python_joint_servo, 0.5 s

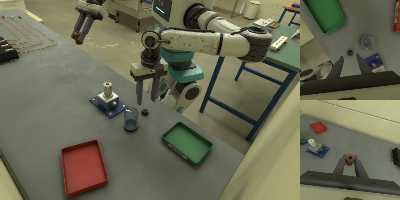R joints 98 32 -91 106 -111 54 -138, 563 18 1048, 54 47 -69, 66 -76 0, 32. L joints -34 98 33 121 95 -85 131, 349 390 929, 0 0 -100, 100 10 0, 52. Torso joints 353. Base. Camera 589 918 1417, -33 -69 -64, -93 36 10
right.servo_j([1.716, 0.552, -1.582, 1.844, -1.939, 0.950, -2.404])
right.gripper.move(0.032)
left.servo_j([-0.601, 1.713, 0.572, 2.115, 1.655, -1.486, 2.289])
left.gripper.move(0.052)
torso.move(0.353)
base.move(0.000, 0.000, 0.000)

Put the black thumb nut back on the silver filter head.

right.servo_j([1.719, 0.552, -1.580, 1.843, -1.934, 0.951, -2.406])
right.gripper.move(0.028)
left.servo_j([-0.612, 1.706, 0.569, 2.119, 1.640, -1.473, 2.292])
torso.move(0.351)
